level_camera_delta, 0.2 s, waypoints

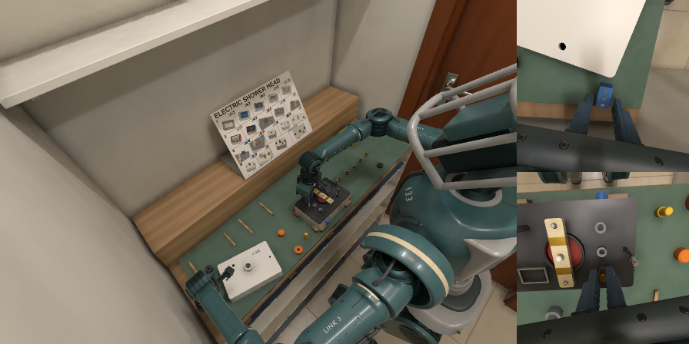R 97 838 599, 0 100 0, -61 0 -79, 11. L -243 882 226, 0 100 0, 54 0 -84, 28. Base. Camera 936, -9 74 67, 99 13 0

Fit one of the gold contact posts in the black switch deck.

R500500500500500500514 L500500500 B500500500
